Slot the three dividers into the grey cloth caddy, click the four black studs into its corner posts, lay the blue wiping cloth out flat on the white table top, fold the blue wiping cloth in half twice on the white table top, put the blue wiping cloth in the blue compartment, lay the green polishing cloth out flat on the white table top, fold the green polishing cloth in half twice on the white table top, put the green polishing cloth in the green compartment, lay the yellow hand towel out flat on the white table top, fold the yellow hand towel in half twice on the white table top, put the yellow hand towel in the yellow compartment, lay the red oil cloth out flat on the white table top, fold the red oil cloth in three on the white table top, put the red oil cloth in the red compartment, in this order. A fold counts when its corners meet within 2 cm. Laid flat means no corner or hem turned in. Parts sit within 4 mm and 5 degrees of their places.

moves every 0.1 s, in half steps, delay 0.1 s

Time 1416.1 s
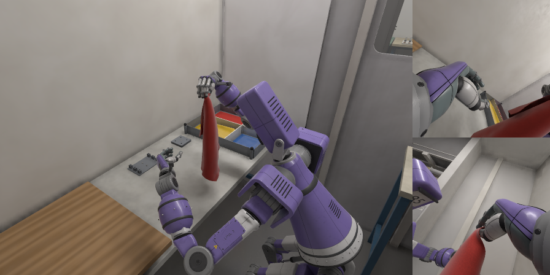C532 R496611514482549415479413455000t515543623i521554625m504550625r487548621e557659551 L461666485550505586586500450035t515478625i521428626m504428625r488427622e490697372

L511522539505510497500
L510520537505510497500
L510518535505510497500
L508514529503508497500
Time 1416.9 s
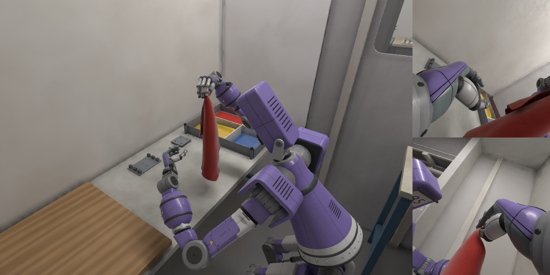C532 R496611514482549415479413455000t515543623i521554625m504550625r487548621e557659551 L465672498560497580580500440035t515478625i521428626m504428625r488427622e488709387

hold
hold
hold
hold
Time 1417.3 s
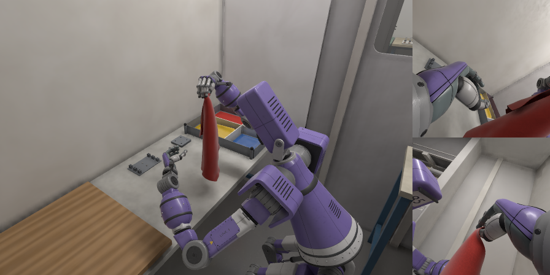C532 R496611514482549415479413455000t515543623i521554625m504550625r487548621e557659551 L465672498560497580580500440035t515478625i521428626m504428625r488427622e488709387

hold
hold
hold
hold
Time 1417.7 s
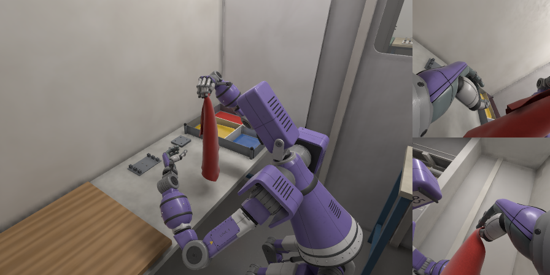C532 R496611514482549415479413455000t515543623i521554625m504550625r487548621e557659551 L465672498560497580580500440035t515478625i521428626m504428625r488427622e488709387

hold
hold
hold
hold
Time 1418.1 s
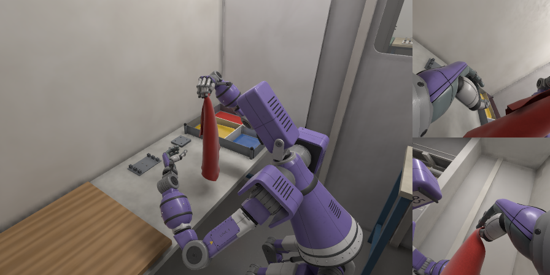C532 R496611514482549415479413455000t515543623i521554625m504550625r487548621e557659551 L465672498560497580580500440035t515478625i521428626m504428625r488427622e488709387

hold
hold
hold
hold
